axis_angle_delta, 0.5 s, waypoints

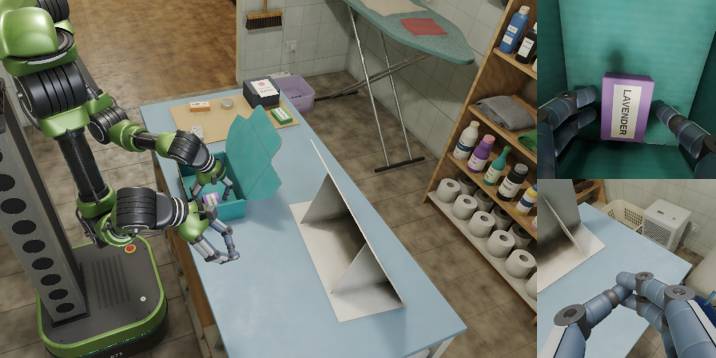R 355 -618 243, 54 -54 -65, -71 -71 0, 0, tips 0 -2 144, 12 -2 143, -12 -2 143. L 425 -248 31, 0 0 -100, 100 -7 0, 62, tips 0 40 145, 12 -39 147, -12 -39 147. Base. Camera 162 -1158 1025, 32 65 -69, 92 -40 6

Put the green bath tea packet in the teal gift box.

right position: 0.0 0.0 0.0; rotation: 0.08 -0.99 0.08 0.2; thumb: 0.0 2.1 -1.4; index: 0.0 -1.1 -0.6; middle: 0.0 -1.3 -0.7
left position: 2.1 7.7 9.5; rotation: -0.63 -0.58 0.51 2.1; gripper: 6.9; thumb: 0.0 0.4 0.0; index: 0.0 -0.4 0.0; middle: 0.0 -0.3 0.0
base: 0.0 0.0 0.0
